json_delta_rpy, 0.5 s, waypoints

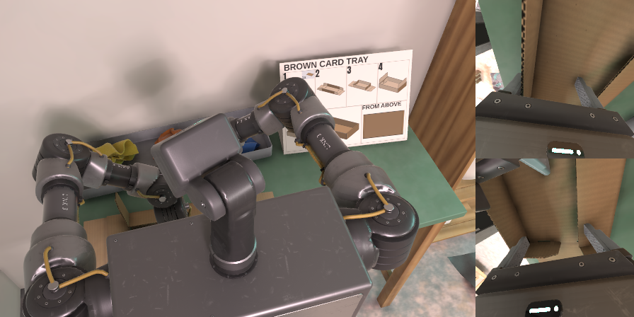R 422 -43 44, -25 1 -97, 97 -2 -25, 109. L 378 65 16, -1 -11 -99, 100 -4 0, 85. Base. Camera -244 54 1203, 59 -14 -79, -25 -97 -2

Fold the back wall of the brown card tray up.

{"right": {"position": {"x": 5.2, "y": -2.2, "z": 2.6}, "rotation": {"roll": 0.0, "pitch": 2.3, "yaw": -0.2}, "grip": 1.00}, "left": {"position": {"x": 0.0, "y": 3.1, "z": -11.2}, "rotation": {"roll": 0.0, "pitch": 2.4, "yaw": 0.5}}, "base": {"forward": 0.5, "left": 0.0, "turn_left": 0.0}}
